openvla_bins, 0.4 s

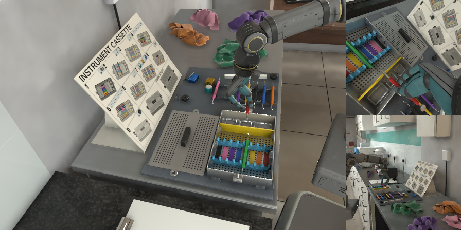R 222 -28 826, 58 70 42, -76 27 60, 5, tips 12 30 105, 18 46 105, 4 48 105. Base. Camera 642, -11 -74 -67

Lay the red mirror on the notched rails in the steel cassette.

131 160 93 125 132 125 0 128 128 128 128 128 128 128 128 128 128 128 128
